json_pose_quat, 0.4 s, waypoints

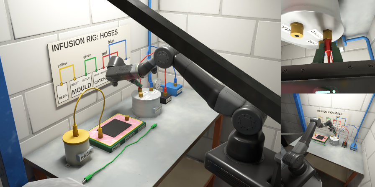R 763 47 169, 0 -70 -72, 100 0 1, 17. Base. Camera -464 939 782, 74 -54 -40, -60 -80 -1
{"arm": {"position": [0.763, 0.047, 0.169], "rotation": [0.269, 0.657, 0.653, -0.264], "gripper": 0.017}, "base": [0.000, 0.000, 0.000]}

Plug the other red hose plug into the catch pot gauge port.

{"arm": {"position": [0.764, 0.047, 0.169], "rotation": [0.270, 0.657, 0.652, -0.265], "gripper": 0.035}}
